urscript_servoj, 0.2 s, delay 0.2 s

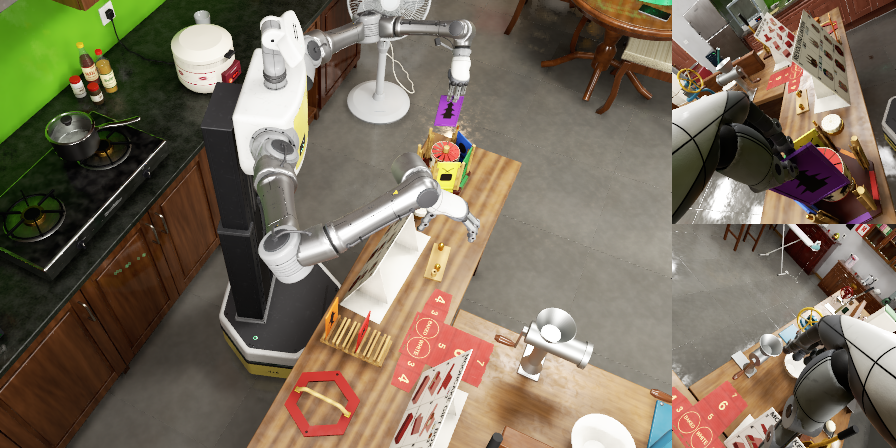R joints 70 96 -41 101 -88 79 -153, 559 -399 643, 0 0 -100, 100 0 0, 104, tips 9 -10 133, 25 112 135, 6 113 135, -11 113 131. L joints 37 65 -21 85 109 -88 -64, 604 426 350, -3 -6 -100, -11 99 -6, 0, tips 17 -43 134, 26 -59 136, 7 -59 135, -11 -47 60. Torso joints 932. Base. Camera 392 -1361 1898, -7 60 -80, 99 13 1
servoj([1.2248, 1.6703, -0.7237, 1.7612, -1.5398, 1.3790, -2.6715]) # right
rq_move(0) # right
set_thumb([0.009, -0.010, 0.133]) # right
set_index([0.025, 0.112, 0.135]) # right
set_middle([0.006, 0.113, 0.135]) # right
set_ring([-0.011, 0.113, 0.131]) # right
servoj([0.6425, 1.1331, -0.3666, 1.4888, 1.8980, -1.5349, -1.1100]) # left
rq_move(255) # left
set_thumb([0.017, -0.043, 0.134]) # left
set_index([0.026, -0.059, 0.136]) # left
set_middle([0.007, -0.059, 0.135]) # left
set_ring([-0.011, -0.047, 0.060]) # left
set_torso([0.932])
set_base([0.000, 0.000, 0.0000])

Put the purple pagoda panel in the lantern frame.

servoj([1.2249, 1.6690, -0.7241, 1.7599, -1.5403, 1.3791, -2.6721]) # right
set_middle([0.007, 0.113, 0.135]) # right
servoj([0.6014, 1.1429, -0.3487, 1.5240, 1.8855, -1.4877, -1.1162]) # left
set_thumb([0.015, -0.059, 0.128]) # left
set_index([0.024, -0.050, 0.132]) # left
set_middle([0.006, -0.051, 0.131]) # left
set_base([0.000, 0.000, 0.0001])
